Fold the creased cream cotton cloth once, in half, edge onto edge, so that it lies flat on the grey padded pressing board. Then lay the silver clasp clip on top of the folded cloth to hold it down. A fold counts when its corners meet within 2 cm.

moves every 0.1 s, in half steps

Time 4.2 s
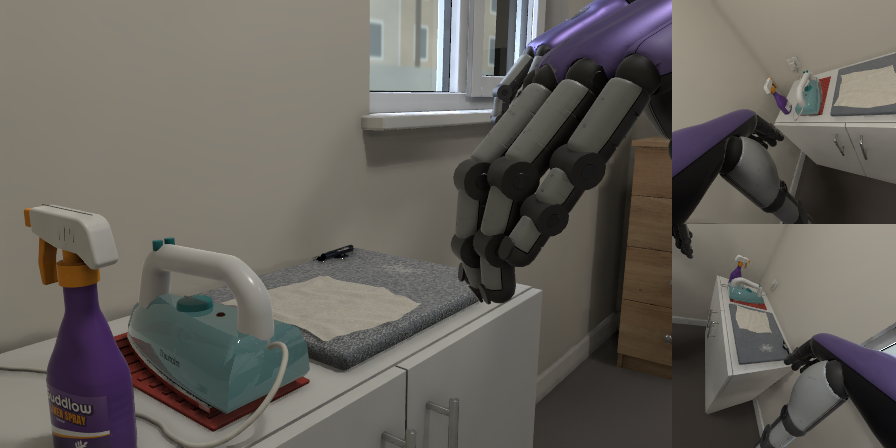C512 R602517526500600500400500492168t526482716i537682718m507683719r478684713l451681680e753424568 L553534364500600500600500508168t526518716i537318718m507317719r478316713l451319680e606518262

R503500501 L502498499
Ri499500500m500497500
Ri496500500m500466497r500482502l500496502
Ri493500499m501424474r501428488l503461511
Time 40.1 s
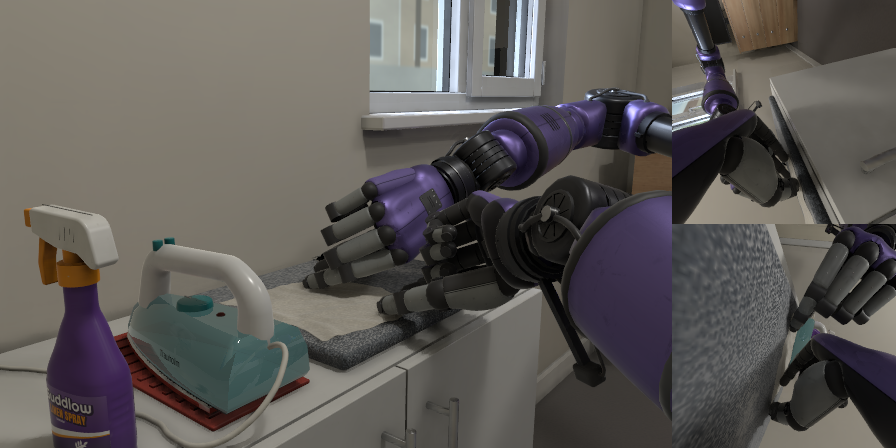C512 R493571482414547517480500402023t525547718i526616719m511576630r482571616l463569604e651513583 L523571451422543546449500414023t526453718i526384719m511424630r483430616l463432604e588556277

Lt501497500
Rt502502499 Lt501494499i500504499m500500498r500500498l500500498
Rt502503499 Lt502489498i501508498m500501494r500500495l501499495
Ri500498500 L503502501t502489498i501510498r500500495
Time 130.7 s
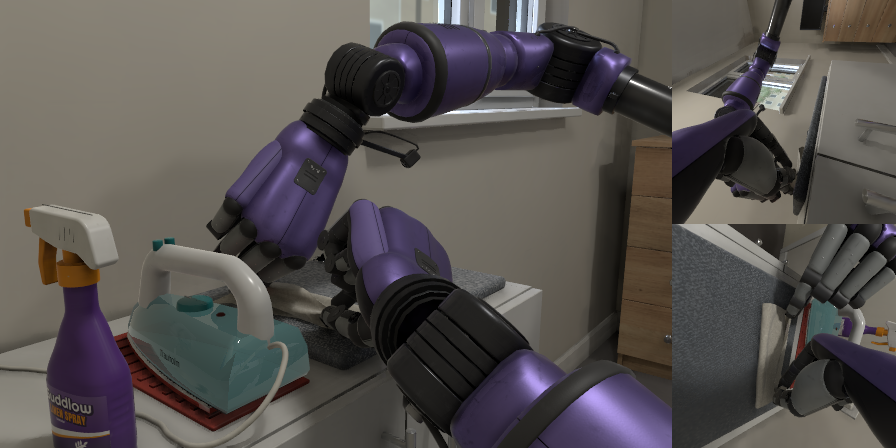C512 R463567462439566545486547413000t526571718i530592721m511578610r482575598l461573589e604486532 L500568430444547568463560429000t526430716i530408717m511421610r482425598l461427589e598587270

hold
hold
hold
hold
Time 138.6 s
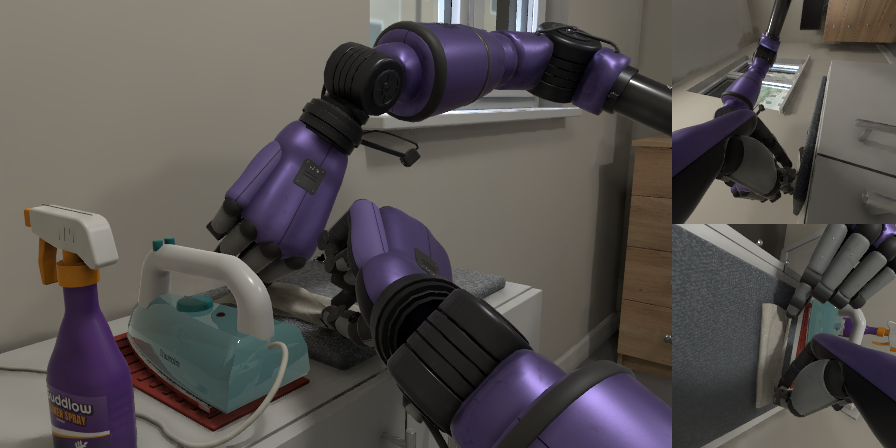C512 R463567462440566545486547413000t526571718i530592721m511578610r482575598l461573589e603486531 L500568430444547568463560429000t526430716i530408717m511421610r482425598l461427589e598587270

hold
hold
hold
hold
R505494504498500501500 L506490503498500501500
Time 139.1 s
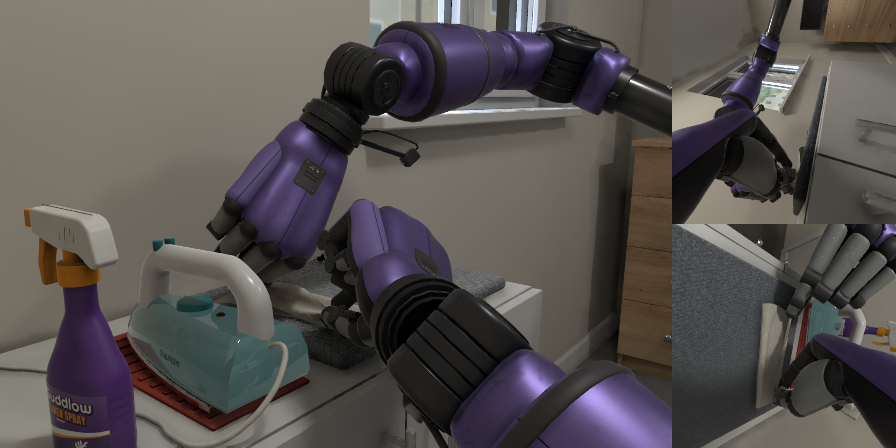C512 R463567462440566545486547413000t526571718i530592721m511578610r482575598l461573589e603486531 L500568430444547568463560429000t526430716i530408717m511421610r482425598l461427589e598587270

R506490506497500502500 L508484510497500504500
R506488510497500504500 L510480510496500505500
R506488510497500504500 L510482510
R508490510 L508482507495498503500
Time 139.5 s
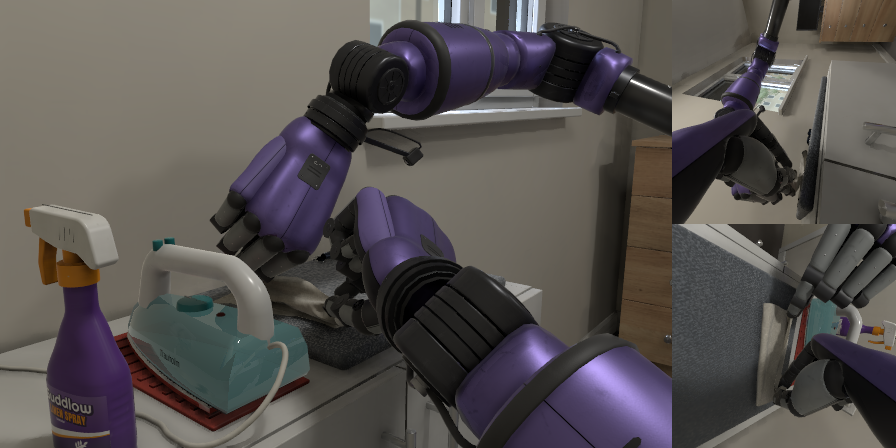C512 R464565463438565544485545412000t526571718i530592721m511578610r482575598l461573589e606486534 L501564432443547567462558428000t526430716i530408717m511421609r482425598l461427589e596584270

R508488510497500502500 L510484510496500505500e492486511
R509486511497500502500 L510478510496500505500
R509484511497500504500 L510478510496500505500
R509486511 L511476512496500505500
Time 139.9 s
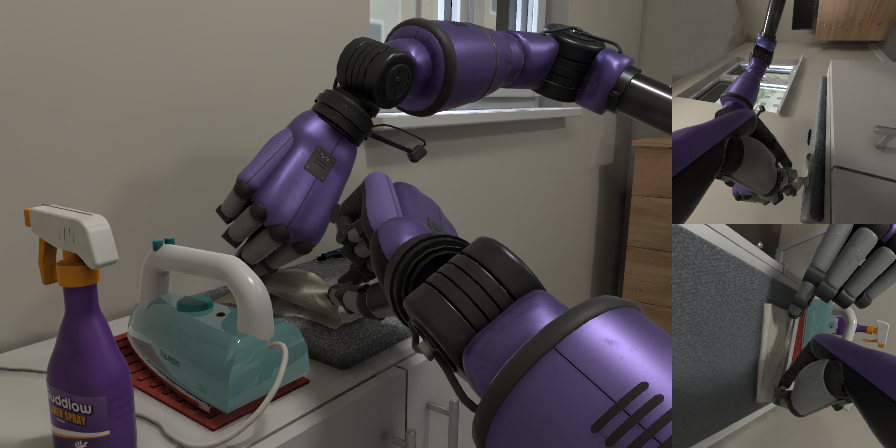C512 R465562465437565542484543411000t526571718i530592721m511578610r482575598l461573589e608485538 L502561435441547565461554425000t526430716i530408717m511421610r482425598l461427589e594578269

R509486511497500502500 L514478513496500505500
R509484511497500502500 L514476513494500506500
R512482514497500504500 L515474515494500506500
R512480514496500505500 L516474516494500506500
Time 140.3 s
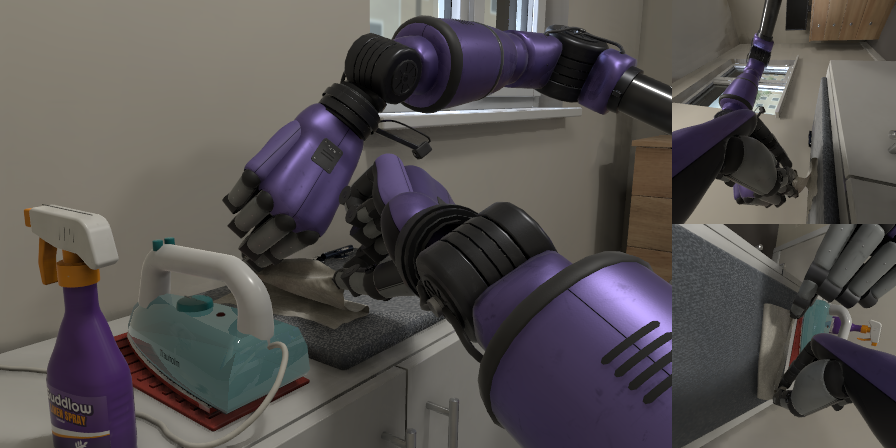C512 R467560467435564541484541410000t526571718i530592721m511578610r482575598l461573589e611486542 L504557438439548563459549423000t526430716i530408717m511421610r482425598l461427589e592571270

R512482514495500503500 L516476516494500506500
R512482514495502503500 L516478516494502506500
R512484514497502504500 L514478517494500506500
R511484515497500504500 L516480516494500506500
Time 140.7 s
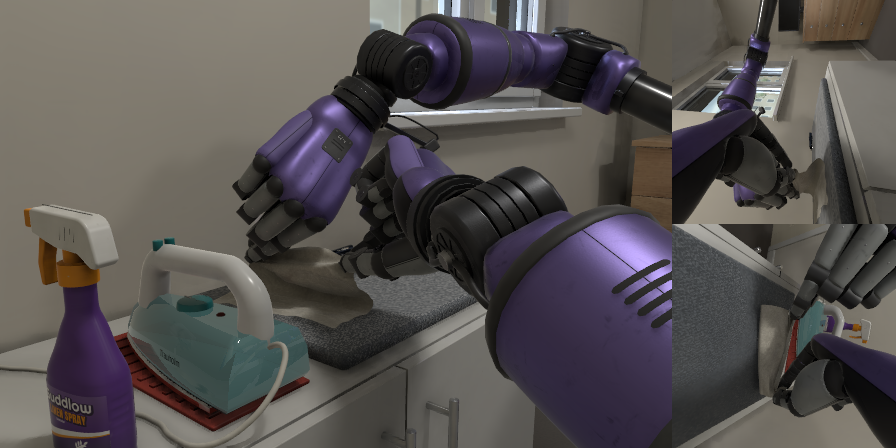C512 R469556470434564539482537409000t526571718i530592721m511578610r482575598l461573589e616486547 L507553441438548561457544421000t526430716i530408717m511421610r482425598l461427589e590565271

R511486515495500503500 L516480516495500507500e495488516
R511488515495500503500 L516486516494500506500
R511492512496500505500 L516488516494500506500
R511492512496500505500 L518490515496502505500
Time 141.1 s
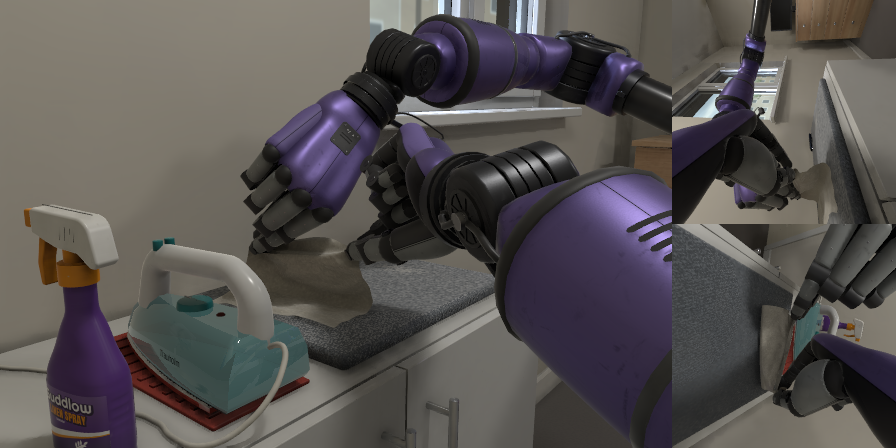C512 R470554473432563537481534408000t526571718i530592721m511578610r482575598l461573589e619487552 L509550444435548559456539420000t526430716i530408717m511421610r482425598l461427589e589558273

R512496514496500505500 L516492516494502506500
R510500513496500505500 L512494514494500506500
R510500513496500505500 L514496513494500506500e498496513
R511500512495500503500 L515500510494500506500
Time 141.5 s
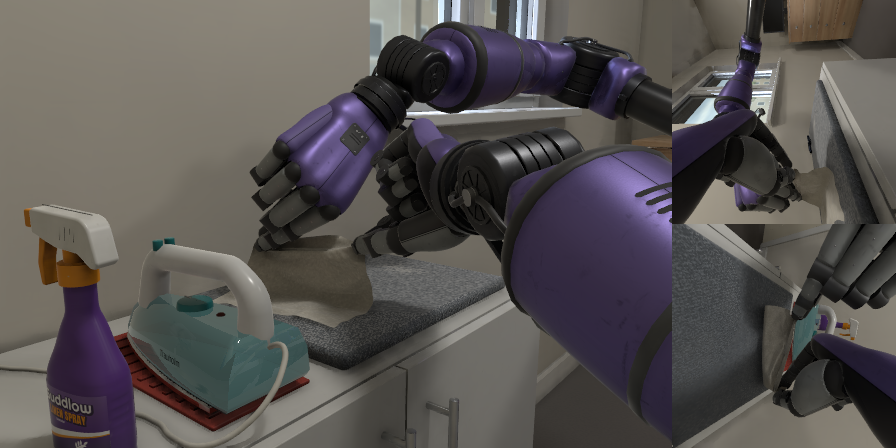C512 R472554475429562535480530407000t526571718i530592721m511578610r482575598l461573589e623490557 L511549448434548558454534418000t526430716i530408717m511421610r482425598l461427589e588554275

R511500512495500503500 L512502509496500505500
R511502512497500504500 L513502511496500505500
R510504510497500504500 L513504511496500505500
R508506510497500502500 L513504511
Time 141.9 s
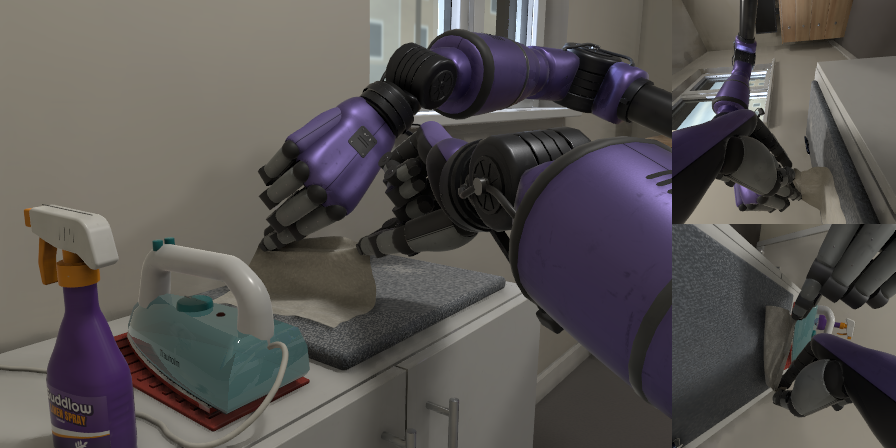C512 R474554478427560533479526406000t526571718i530592721m511578610r482575598l461573589e627492561 L513550450432548555453529417000t526430716i530408717m511421610r482425598l461427589e588551276

R508506510497500502500 L512504509497502504500
R508506510497500502500 L512506509
R509506509497500504500 L512504509497500502500
R509506509 L512506509497500502500
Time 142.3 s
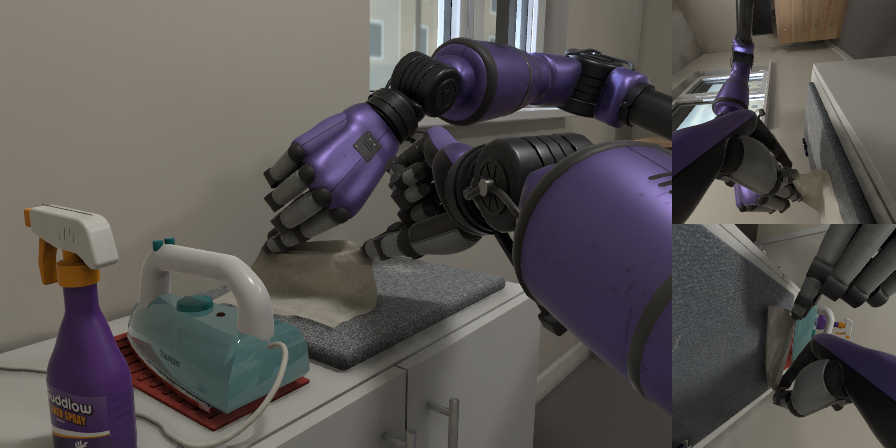C512 R475556479426560531479523405000t526571718i530592721m511578610r482575598l461573589e629495564 L515552452431547555452526417000t526430716i530408717m511421610r482425598l461427589e588551277

R509506509498500501500e486520499 L511506508497500504500
R508506507497500502500 L508508507
R506508506 L508506507498500501500
R505504504 L506502503498500501500
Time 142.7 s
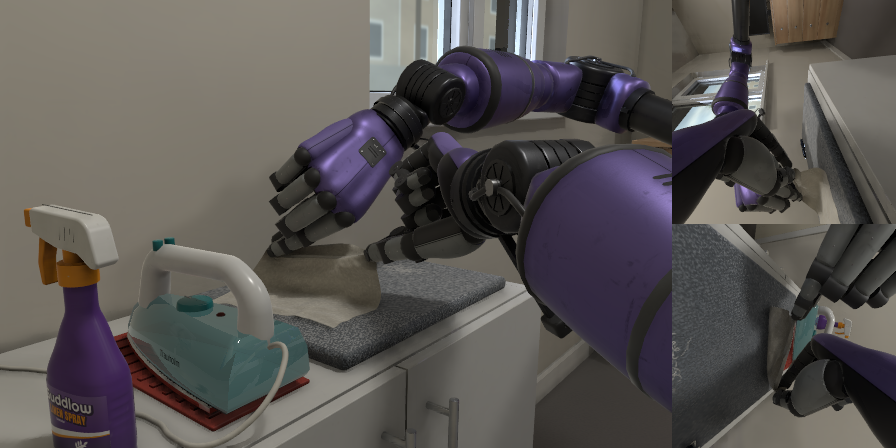C512 R477558481425559530478521405000t526571718i530592721m511578610r482575598l461573589e631498567 L516554454430547554451524416000t526430716i530408717m511421610r482425598l461427589e588551278

L504498500
hold
hold
hold
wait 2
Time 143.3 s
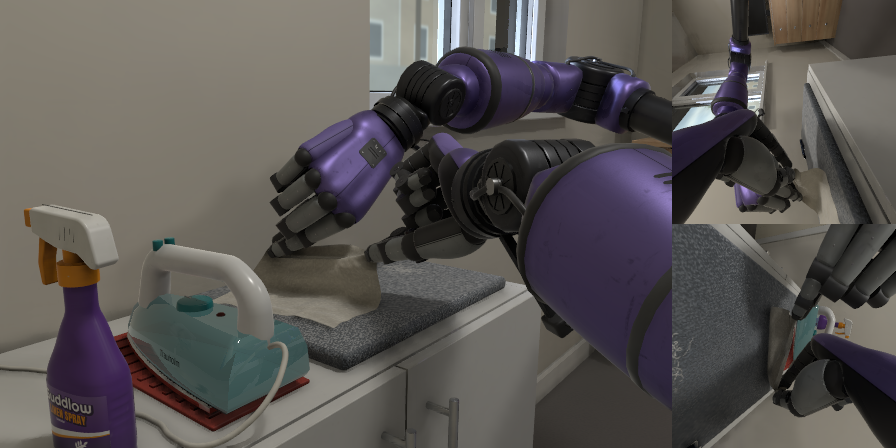C512 R477558481425559530478521405000t526571718i530592721m511578610r482575598l461573589e631498567 L516554454430547554451524416000t526430716i530408717m511421609r482425598l461427589e588551278

hold
hold
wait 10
R495498496502500499500 L500498500502500499500
R486500492503500498500 L495498498503500496500e500518509
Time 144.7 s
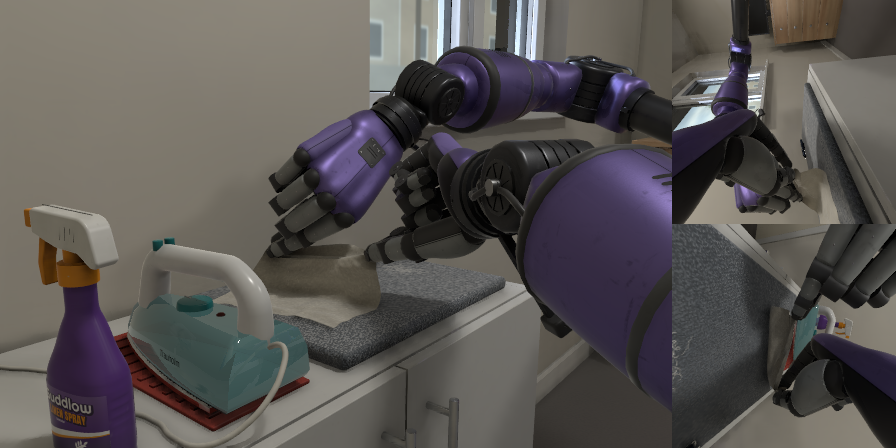C512 R476558481426560530478521405000t526571718i530592721m511578610r482575598l461573589e630497566 L516554454430547554451524416000t526430716i530408717m511421609r482425598l461427589e588551278

R482500487503500498500 L489500497503500496500
R482500487505500497500 L490500499505500497500
R484498488505500497500 L493502499505500497500
R483498486503500496500 L491502496504500495500
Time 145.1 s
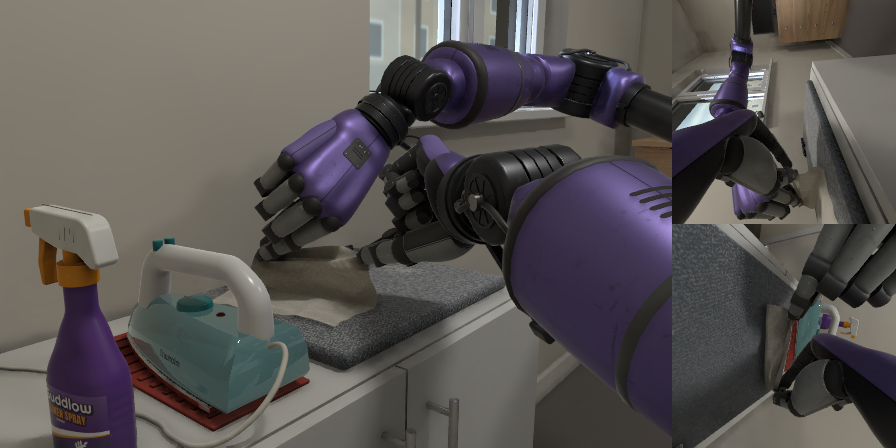C512 R472559478428561532479526406000t526571718i530592721m511578610r482575598l461573589e625494561 L512555453432548556452529417000t526430716i530408717m511421610r482425598l461427589e588553279

R484498488503500498500 L490502494504500495500
R484498488505500497500 L493500495505500497500
R486498487505500497500 L492500493505498497500
R489500485503500498500 L491502491506498494500
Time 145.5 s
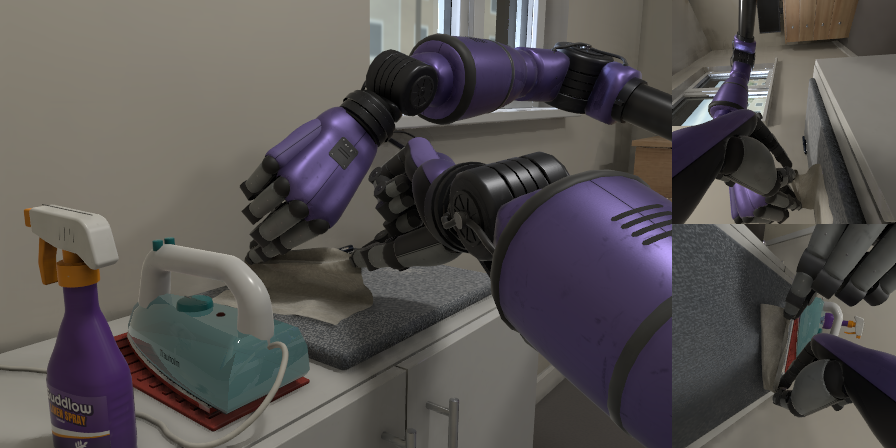C512 R468559475430562534480530406000t526571718i530592721m511578610r482575598l461573589e620492555 L510555452434548557453533418000t526430716i530408717m511421609r482425598l461427589e588557279

R491500489503500498500 L492502490506500494500
R494502490505500497500 L496502489505500497500
R497500490505500497500 L496498489505498497500
R499498489503500498500 L499500489504498495500
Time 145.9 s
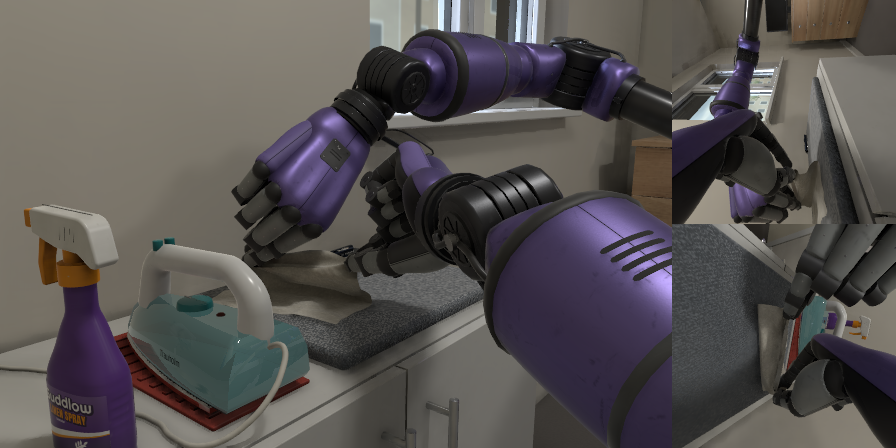C512 R467560473432563537481533408000t526571718i530592721m511578610r482575598l461573589e617490551 L508556450435548559455538420000t526430716i530408717m511421609r482425598l461427589e589561278

R500500491503500498500 L499502489504500495500
R499502494505500497500 L498504488504500495500
R498502492505500497500 L496504489506500494500e506534503
R500500491503500498500 L496504489507500496500
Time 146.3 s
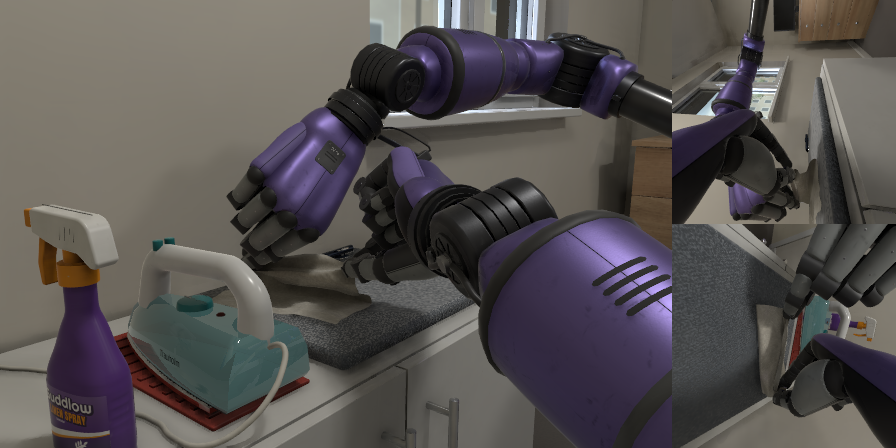C512 R466561472433564538482536409000t526571718i530592721m511578610r482575598l461573589e614488547 L507557448437548561456543421000t526430716i530408717m511421609r482425598l461427589e590565276

R501502490503500498500 L499504489504500495500
R500504491503500496500 L499506489504500495500
R498502492503500496500 L499504489504500495500
R498500492503500498500 L496508489504498495500
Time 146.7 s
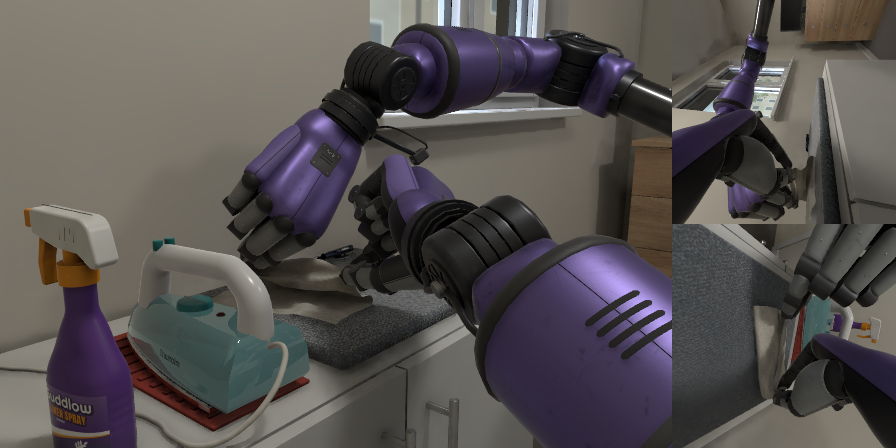C512 R465562470435565540483539410000t526571718i530592721m511578610r482575598l461573589e612487544 L506559445439548563457548423000t526430716i530408717m511421609r482425598l461427589e591569275

R498500492503500498500 L497504490505498497500
R499502494 L499506494503500498500
R497502495502500499500 L498508492503500496500
R497504495503500498500 L496506493503500496500
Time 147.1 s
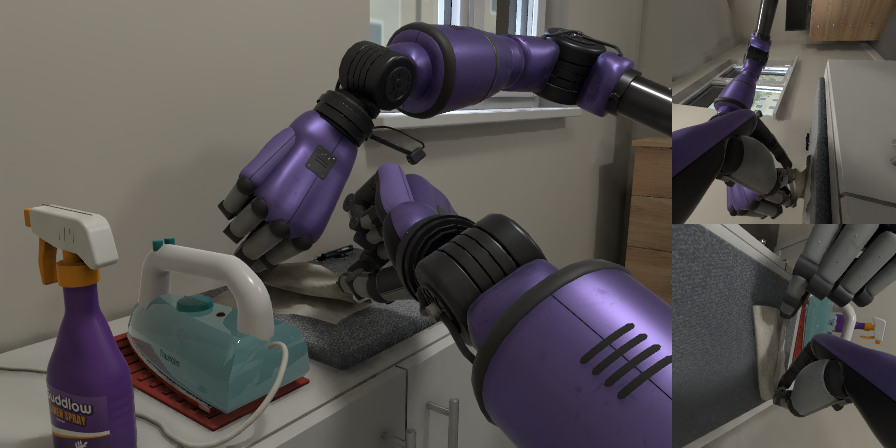C512 R464563469436565541484541410000t526571718i530592721m511578610r482575598l461573589e610487541 L505561444440548565459551424000t526430716i530408717m511421610r482425598l461427589e592573275

hold
hold
L504496503500498500500
hold
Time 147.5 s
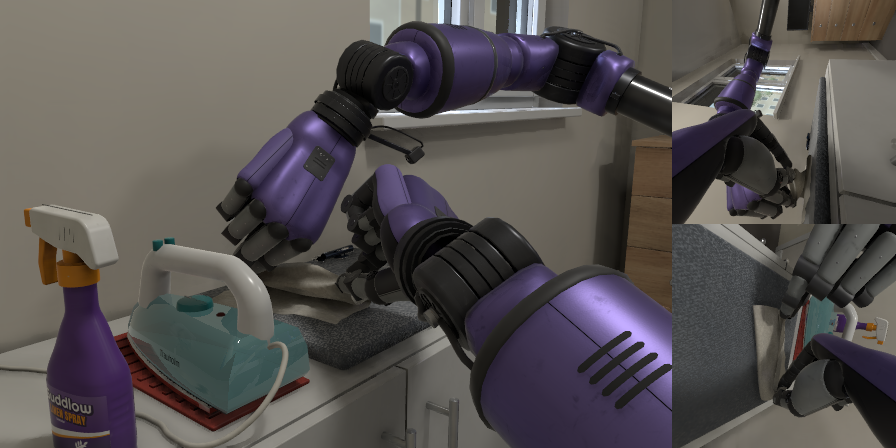C512 R464563468436565542484542411000t526571718i530592721m511578610r482575598l461573589e609486540 L505561444440547565459552425000t526430716i530408717m511421610r482425598l461427589e592574275

L503498498
L503498498
hold
hold
hold
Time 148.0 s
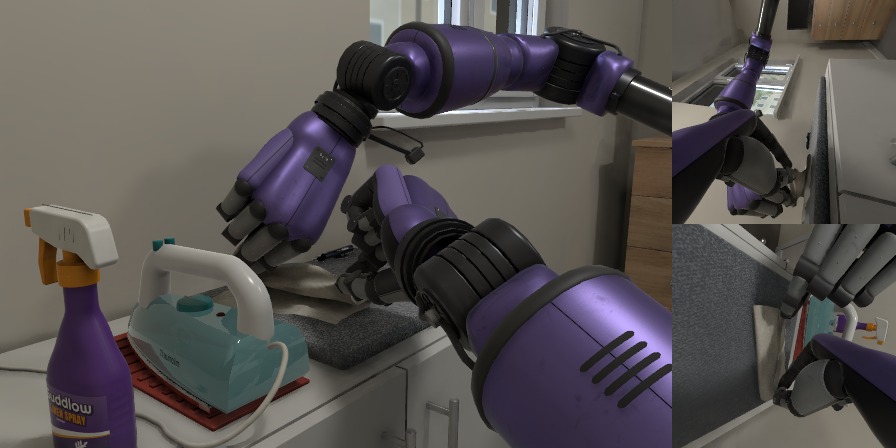C512 R464563468436565542484542411000t526571718i530592721m511578610r482575598l461573589e609487540 L505561444440547565459552425000t526430716i530408717m511421610r482425598l461427589e592574274

hold
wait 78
R504498500 L505498497
R506496499 L507498496
R506496499 L507496496
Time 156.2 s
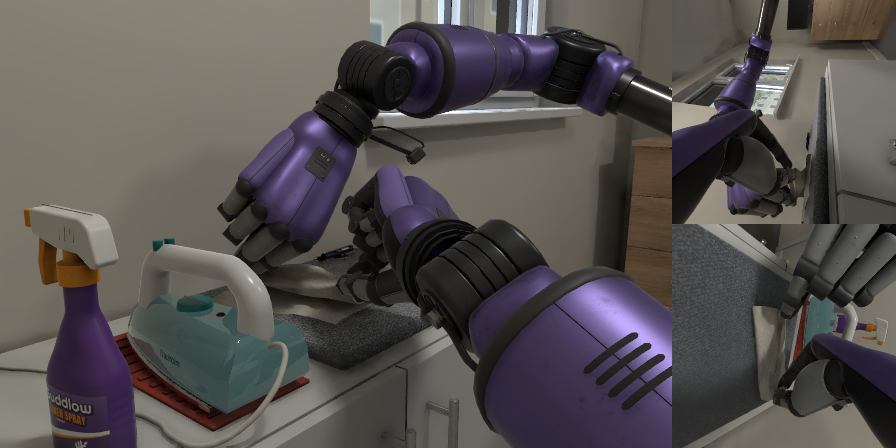C512 R465563468436565542484542411000t526571718i530593721m511578610r482575598l461573589e609486540 L505561443440547565459552425000t526430716i530408717m511421609r482425598l461427589e592574274

R506496499 L509496495
R509498500 L509496495
R511496499 L509496495
R511494499 L509496495
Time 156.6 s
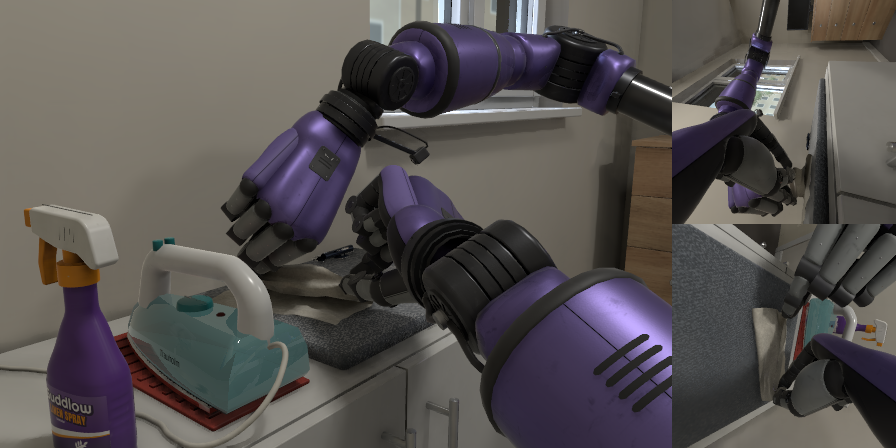C512 R466563468436565542484542411000t526571718i530593721m511578610r482575598l461573589e610486541 L506561442440547565459552425000t526430716i530408717m511421610r482425598l461427589e593574272

R511494499 L510496494
R511496499 L508498493
R511496499 L508496493
R509496500 L508496493
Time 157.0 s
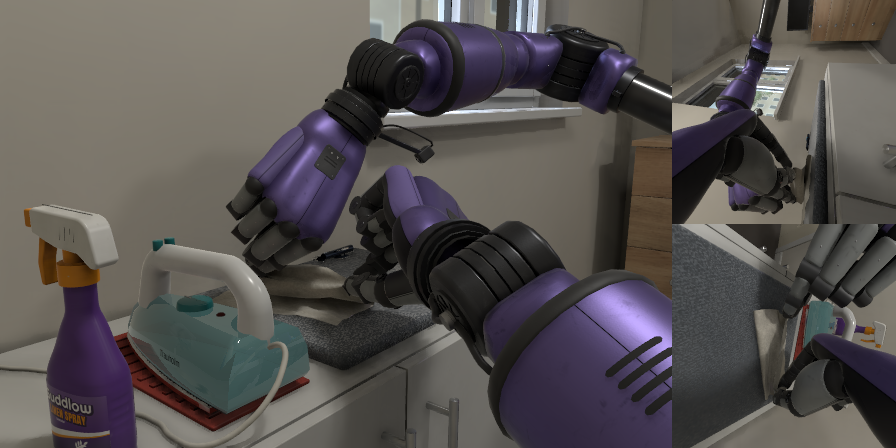C512 R468562467436565542484542411000t526571718i530593721m511578610r482575598l461573589e611485541 L508561441440547565459552425000t526430716i530408717m511421609r482425598l461427589e593574271

R508496498 L508496493
R506496499 L507496496
R506498499 L505498497
hold
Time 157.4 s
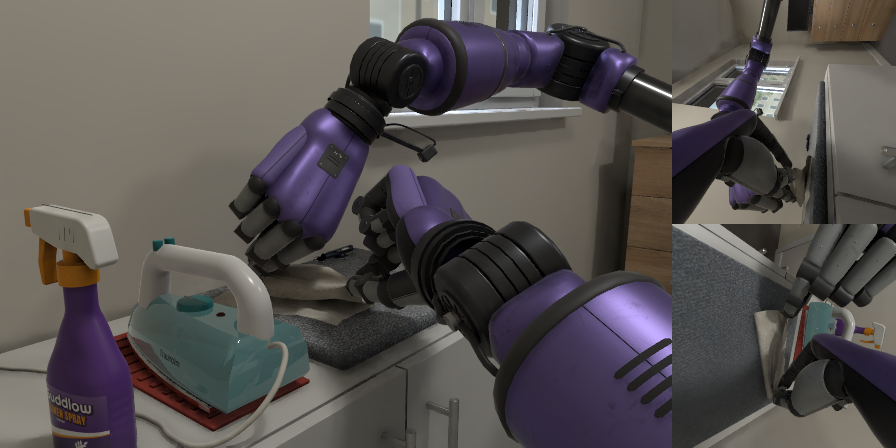C512 R469562467436565542484542411000t526571718i530593721m511578610r482575598l461573589e612485542 L508561440440547565459552424000t526430716i530408717m511421610r482425598l461427589e593575269

L504496500
R503498501
hold
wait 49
R506494503498500501500 L505494502498500501500
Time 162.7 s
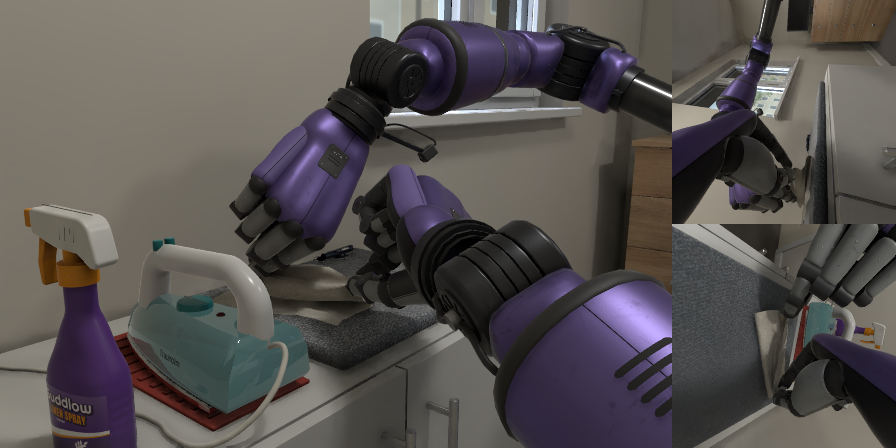C512 R469562467436565542484542411000t526571718i530593721m511578610r482575598l461573589e612485542 L508561440440548565459551424000t526430716i530408717m511421610r482425598l461427589e593574269

R508490507497500502500 L507490505497500502500
R510488510496500505500 L511486508496500505500e495492512
R510488510 L511484508496500505500
R511488512497500502500 L510486506496500505500
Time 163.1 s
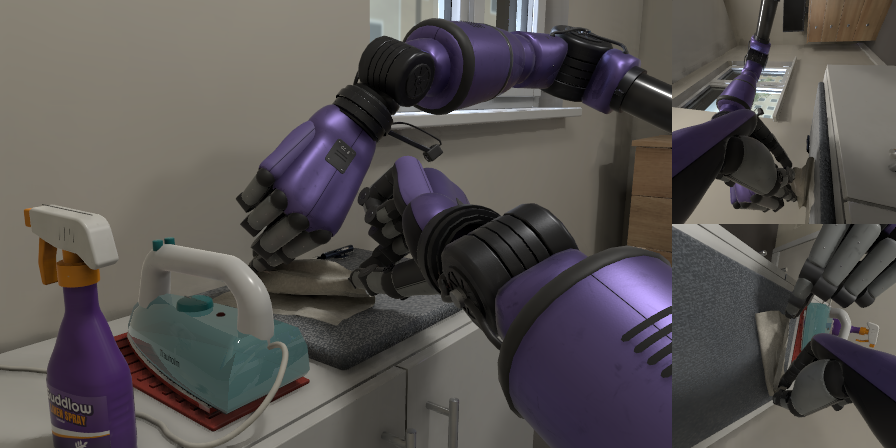C512 R471560469435564540483539410000t526571718i530593721m511578610r482575598l461573589e614485545 L510558441439548563458548423000t526430716i530408717m511421609r482425598l461427589e592570269

R513488511495500503500 L512486509496500505500
R514488513496502505500 L514484513496500505500
R514486513496502505500 L514484513496500505500
R514488508497500502500 L513488511495500503500
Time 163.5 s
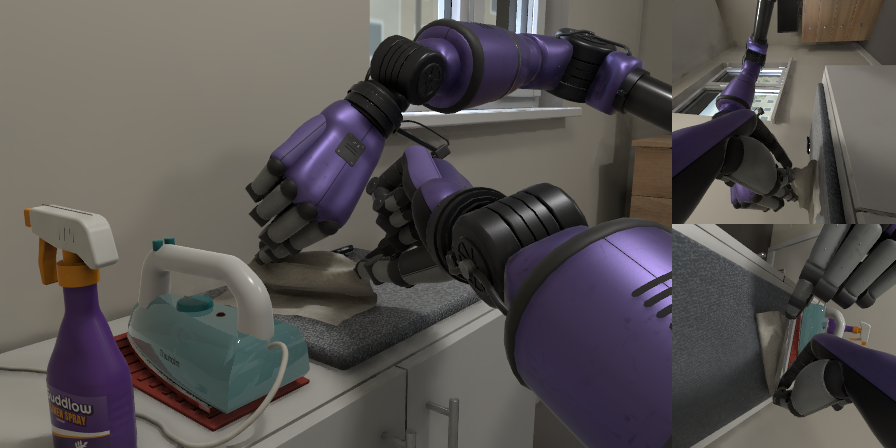C512 R473557471433563538481535408000t526571718i530593721m511578610r482575598l461573589e618486550 L512556444437548562456544422000t526430716i530408717m511421609r482425598l461427589e591566270

R515490510497500502500 L512490509496500505500
R514492513495500503500 L515488510494500506500
R517490514496500505500 L517490509494500506500
R516490516496500505500 L517486514494500506500e496488514
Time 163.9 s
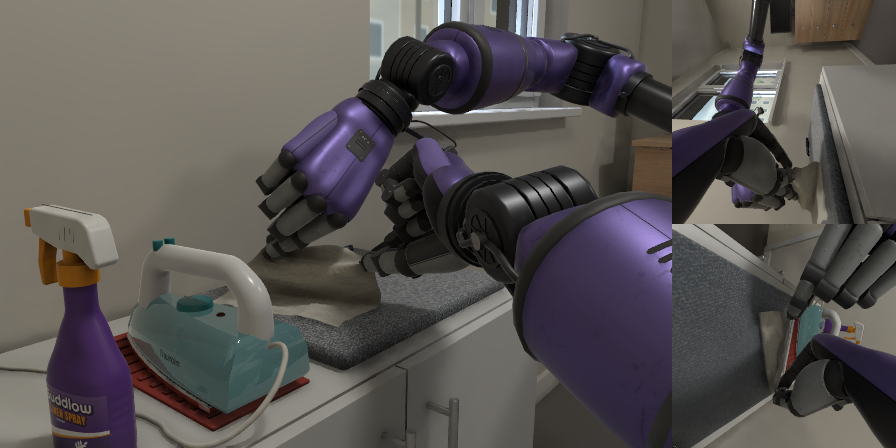C512 R476556474431562536480532407000t526571718i530593721m511578610r482575598l461573589e623488555 L514554446436548560455539420000t526430716i530408717m511421609r482425598l461427589e590561270

R518492515495500503500e500524516 L517490514494500506500
R517496518495500503500 L519492514494500506500
R519498517496500505500 L519494514494502506500
R519500517496500505500 L519498514494500506500
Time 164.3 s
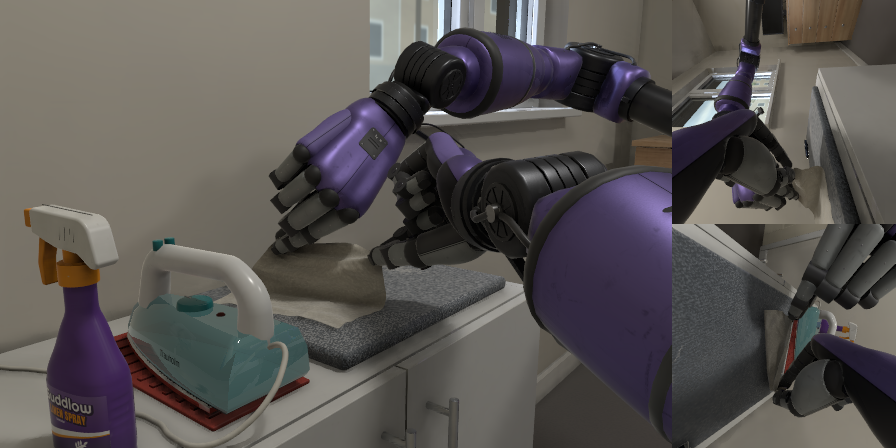C512 R479555477428561534480528406000t526571718i530593721m511578610r482575598l461573589e627492561 L517553449434548558453534418000t526430716i530408717m511421610r482425598l461427589e589555272

R517496518496500505500 L519496514494500506500
R519496517495500503500 L523496517494500506500
R520498516495500503500 L520498516494500506500
R519502517496500505500 L520502516494500506500
